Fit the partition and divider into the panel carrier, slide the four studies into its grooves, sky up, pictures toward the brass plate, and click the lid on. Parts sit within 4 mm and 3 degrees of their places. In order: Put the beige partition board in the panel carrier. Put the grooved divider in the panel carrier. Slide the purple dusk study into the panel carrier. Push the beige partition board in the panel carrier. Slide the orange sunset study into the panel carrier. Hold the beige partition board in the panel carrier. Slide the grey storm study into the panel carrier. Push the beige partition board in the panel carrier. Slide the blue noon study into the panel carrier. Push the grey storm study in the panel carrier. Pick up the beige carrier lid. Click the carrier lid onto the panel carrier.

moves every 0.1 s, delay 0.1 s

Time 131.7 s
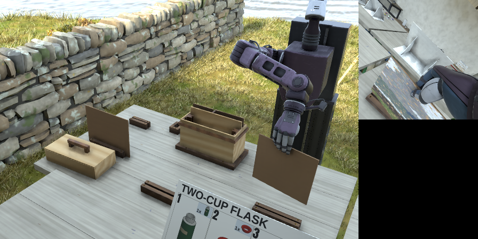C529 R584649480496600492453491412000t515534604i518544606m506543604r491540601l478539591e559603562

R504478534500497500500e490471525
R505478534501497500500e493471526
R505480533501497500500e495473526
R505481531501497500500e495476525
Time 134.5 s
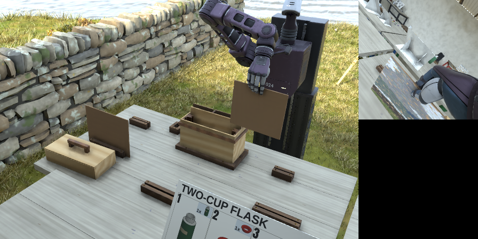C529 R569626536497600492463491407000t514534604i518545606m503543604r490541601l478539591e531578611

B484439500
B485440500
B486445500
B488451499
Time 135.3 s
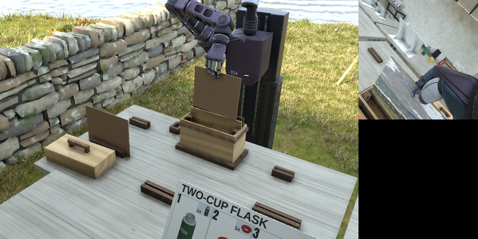C529 R536626569498600491463491407000t514534604i518545606m503543604r490541601l478539591e499578644

hold
hold
hold
hold
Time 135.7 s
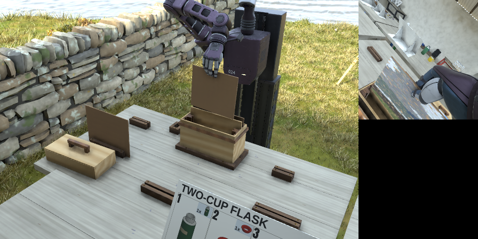C529 R535626570497600492463491407000t514534604i518545606m503543604r489541602l478539591e497578646

hold
hold
Rt501539473i496470482r501496498l502498499
hold
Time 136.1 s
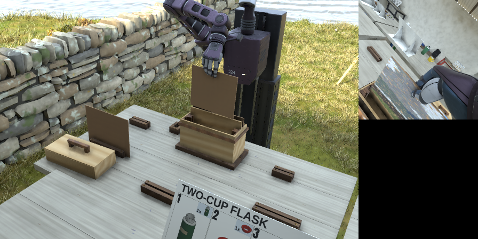C529 R534626571498600492463491407000t514534604i518545606m503543604r489541602l478539591e497578646

hold
R501500500
R502502501
R502504501
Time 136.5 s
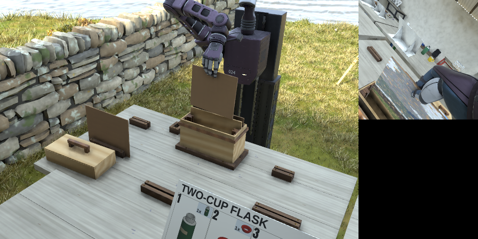C529 R535626571497600492463491407000t514534604i518545606m503543604r490540601l478539591e497578646

R502506501499499500500
R502508502499499499500
R502510502
R502512502499499499500t500539473i496469481m501493497r501497499
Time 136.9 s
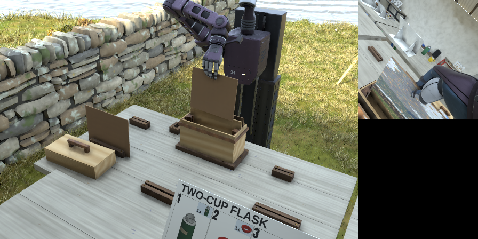C529 R535629571498600491464491407000t514534604i518545606m503543604r490540601l478538591e496579646

R502513502
R502513502499499499500
R502512502499499499500
R502509502
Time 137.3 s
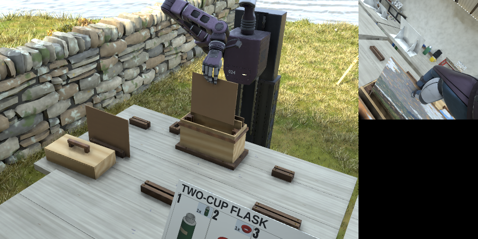C529 R535634572500599489465490407000t513534604i518545606m503543605r490541602l478539591e494581645

R502507501
R502505501
hold
hold
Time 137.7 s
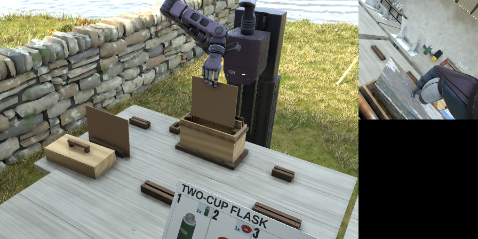C529 R535638573500599489465490407000t513534604i518545606m503543605r490541602l478539591e493582644

hold
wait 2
R502501499500500499500
R502502499
R501503499
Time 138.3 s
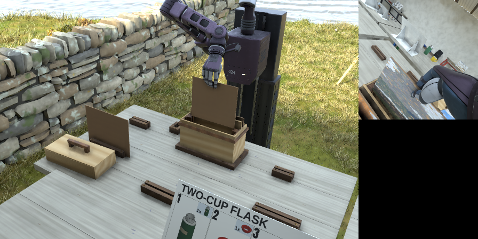C529 R536638573501599489465490407000t513534604i518545606m503543605r490541602l478539591e493583644

R501503500
R501503500
R501502500
hold
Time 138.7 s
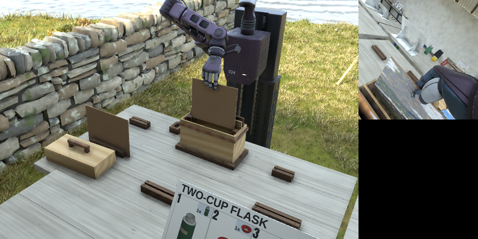C529 R535640572501599489465490407000t513534604i518545606m503543605r490541602l478539591e493583643

R502500501
hold
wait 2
R501500500500501500500
hold
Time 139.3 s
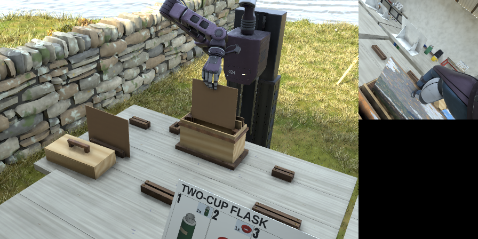C529 R536640573501599489465490407000t513534604i518545606m503543605r490541602l478539591e493583643

R501501500
R501502500
R502502500
R502502500
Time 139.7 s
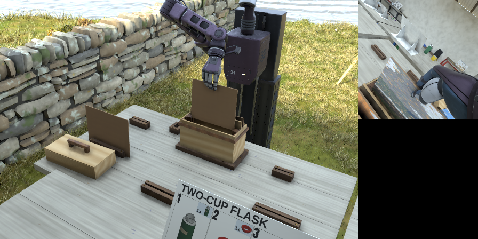C529 R535641572501599489464490407000t513534604i518545606m503543605r490541602l478539591e493584643

hold
hold
R501500500
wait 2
R501500500
